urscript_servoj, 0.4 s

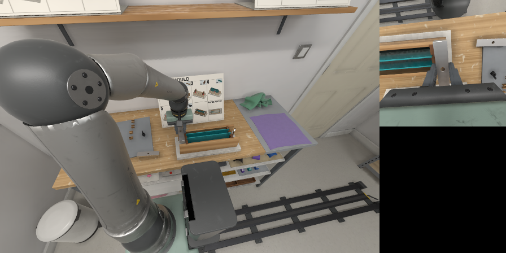R joints 69 10 -48 122 10 51 -32, -111 -357 1018, 0 0 -100, 100 -1 0, 25. Torso joints 516. Base. Head -100 48. Camera -81 72 1526, -12 -66 -74, -98 17 0
servoj([1.2029, 0.1760, -0.8390, 2.1323, 0.1745, 0.8960, -0.5594])
rq_move(196)
set_torso([0.516])
set_base([0.000, 0.000, 0.0000])
set_head([-1.7450, 0.8380])

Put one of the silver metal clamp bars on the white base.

servoj([1.2203, 0.2089, -0.8279, 2.1529, 0.2101, 0.8544, -0.5889])
rq_move(255)
